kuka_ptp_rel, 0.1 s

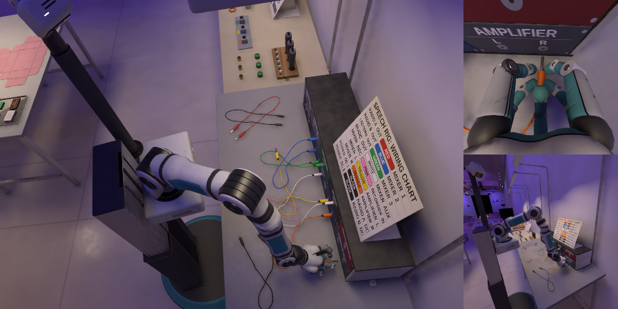R joints 43 62 106 -45 -33 156, 558 -332 898, 66 -9 -74, -68 -50 -54, 25, tips 0 -25 147, 24 -8 147, 5 14 144, 12 -17 93, -15 -1 145. Torso joints 876. Base. Camera 286 -592 2225, 2 54 -84, 96 -23 -13

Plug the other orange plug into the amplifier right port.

PTP_REL {A1 -0.10, A2 0.07, A3 -0.62, A4 -1.03, A5 0.43, A6 0.97}
GRIP(9.6)
